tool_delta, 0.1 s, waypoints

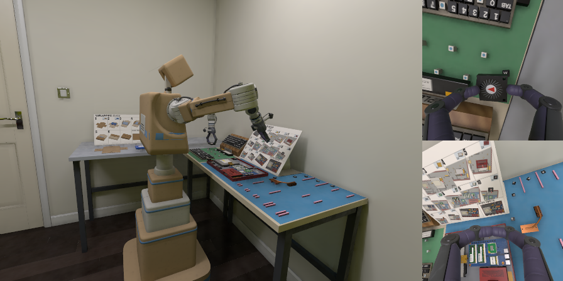R 308 187 1043, 49 77 41, 27 32 -91, 0, tips 0 -6 129, 0 4 129. L 18 349 1677, 4 100 -5, -61 7 79, 43, tips 0 31 130, 0 -29 132. Base. Camera 400, 1 19 98, 100 -4 0

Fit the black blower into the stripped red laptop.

R500501500499499499500t500516488i500476480 L498502500500500496486t500494498i500511495 B500500500
